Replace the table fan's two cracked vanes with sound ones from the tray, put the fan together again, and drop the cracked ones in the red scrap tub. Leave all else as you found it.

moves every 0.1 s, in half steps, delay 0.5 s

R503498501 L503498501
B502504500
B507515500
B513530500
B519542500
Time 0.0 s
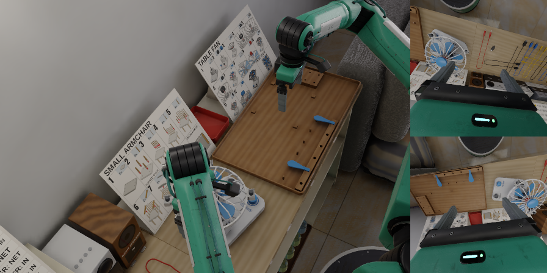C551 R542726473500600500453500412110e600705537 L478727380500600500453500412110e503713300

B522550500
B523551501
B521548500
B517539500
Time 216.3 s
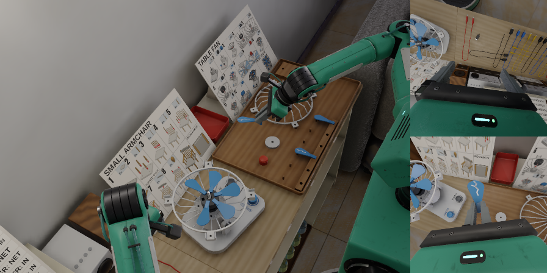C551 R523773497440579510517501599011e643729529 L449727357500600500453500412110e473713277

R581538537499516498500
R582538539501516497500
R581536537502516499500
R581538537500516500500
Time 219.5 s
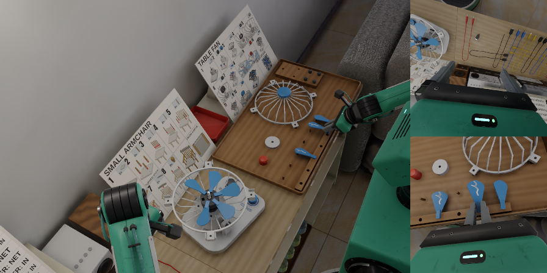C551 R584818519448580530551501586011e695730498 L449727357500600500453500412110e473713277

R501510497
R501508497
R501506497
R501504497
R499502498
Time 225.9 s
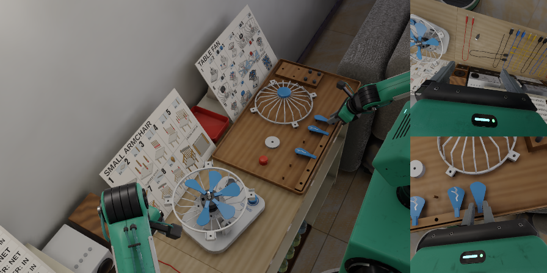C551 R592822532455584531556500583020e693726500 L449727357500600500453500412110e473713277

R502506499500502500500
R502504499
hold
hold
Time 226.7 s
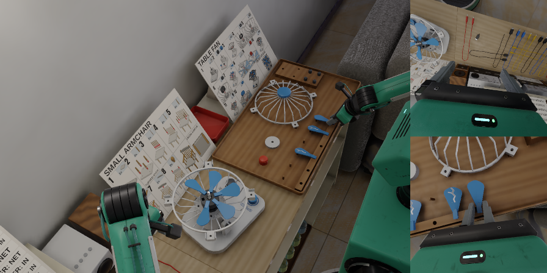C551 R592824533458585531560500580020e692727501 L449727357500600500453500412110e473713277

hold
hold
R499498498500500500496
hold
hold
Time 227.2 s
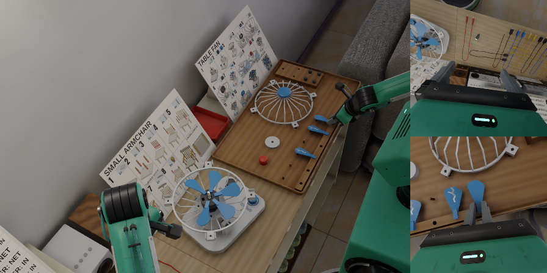C551 R592824533458585532560500580012e692727501 L449727357500600500453500412110e473713277

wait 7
R501496497
hold
R501494497
R501490497
R501486497e504502495
R499484498
R499484498
R501482497
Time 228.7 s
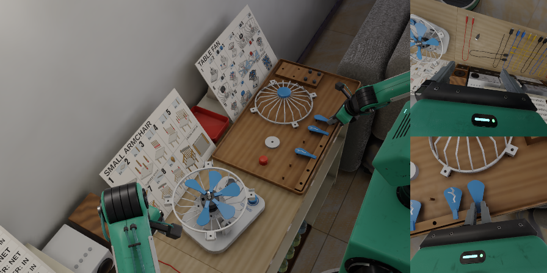C551 R592824533458585532560500580011e692727501 L449727357500600500453500412110e473713277

R502480499
R502478499
R502478499
R500480500
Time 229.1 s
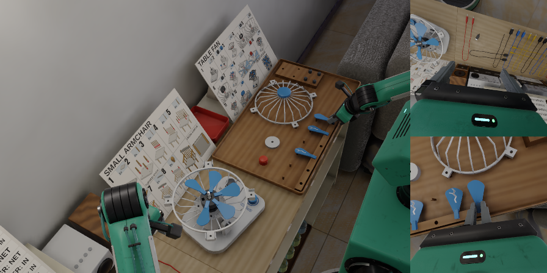C551 R591822533458585532560500580011e693727500 L449727357500600500453500412110e473713277

R500484500
R502490499
hold
hold
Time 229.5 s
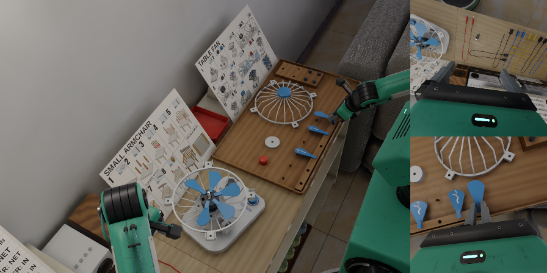C551 R591818533458585531560500580011e695726498 L449727357500600500453500412110e473713277

hold
R496490500
R492482502
R489470504
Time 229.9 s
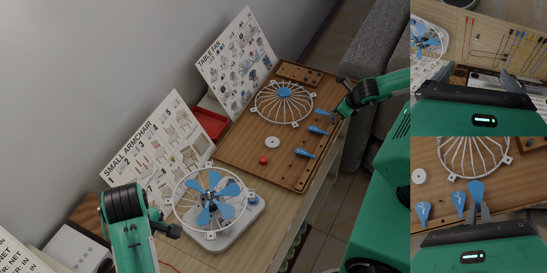C551 R591815533458585532560500580011e695725498 L449727357500600500453500412110e473713277

R485460506
R478446510
R471438510500498500500e493504508
R458436499500496500500
R446440487501494502500
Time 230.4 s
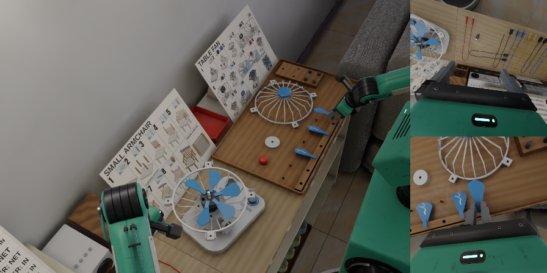C551 R590813533458585531560500580011e695725498 L449727357500600500453500412110e473713277

R433452471501488502500
R423460458501486502500
R421464451501484502500e444518548
R421464451501484502500
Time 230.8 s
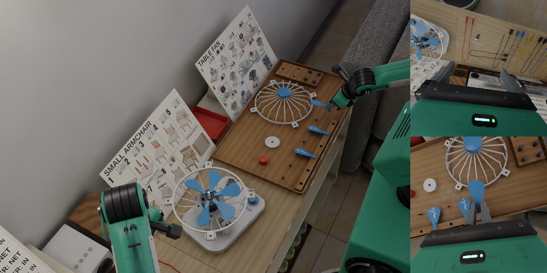C551 R585802535458585531560500580011e694725500 L449727357500600500453500412110e473712277

R423464450500484500500
R423462450498486501500
R423464450499486503500
R423466450501484502500
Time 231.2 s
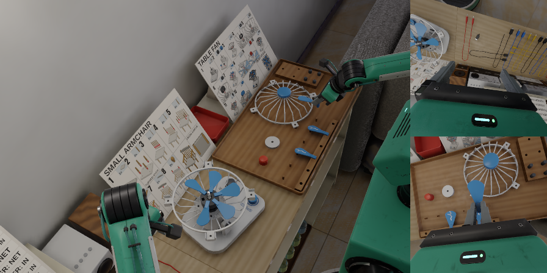C551 R570792529454585528553500585011e685728508 L449727357500600500453500412110e473713277

R422464448501484502500
R423464450501484502500
R425462449499484503500
R425464449499484503500
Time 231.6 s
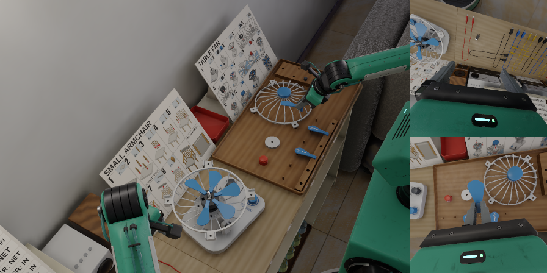C551 R553785518451584522543501590011e670730518 L449727357500600500453500412110e473713277

R426466448501486502500
R428470442501484502500e400492522
R433478435500484500500
R439484429501484502500
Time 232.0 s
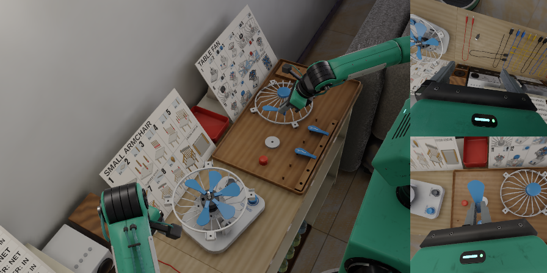C551 R539779509449584518533501594011e656731525 L449727357500600500453500412110e473713277

R442490423499484503500
R444492422499484503500e406494501 Le499502503
R443494420501482502500
R445492419501482502500
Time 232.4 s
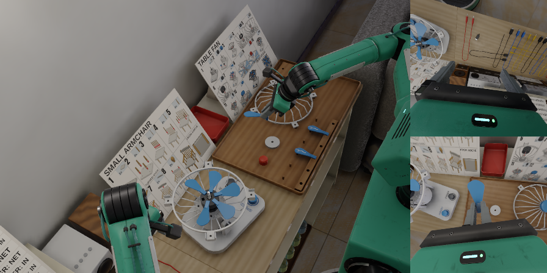C551 R521771496446584511521501598011e632730531 L449727357500600500453500412110e473713277

R445492419498484501500
R446492421498484501500e406494480
R445492419499484503500
R443492420501482502500
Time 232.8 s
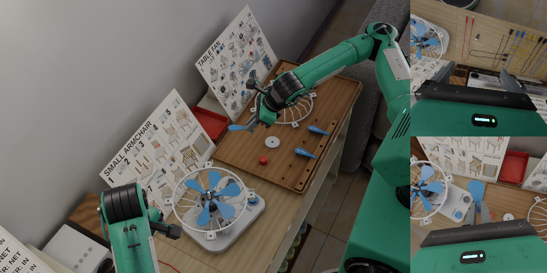C551 R508770480445583504509501600011e612729531 L449727357500600500453500412110e474713277

R443494420501482502500
R444494422499484503500
R445494423499484503500e417496460
R447492422499484503500 Le499498503
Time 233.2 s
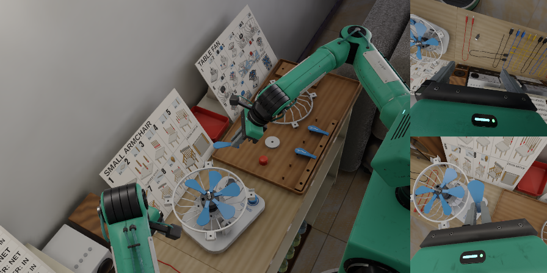C551 R496769463444583497497501600011e592728527 L449727357500600500453500412110e474713277

R452494428499486503500e429496456
R459500436501486502500
R465500451501488502500
R479518464498492501500
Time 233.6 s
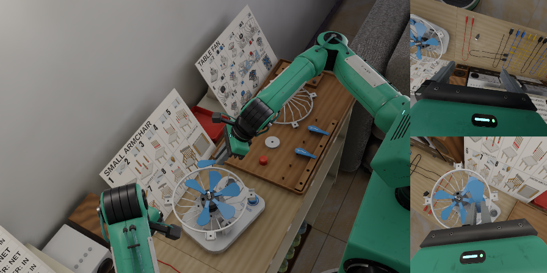C551 R483768446444582491485501599011e573728520 L449727357500600500453500412110e474712277

R489530481498496501500
R495538491
R499538498
R502536499
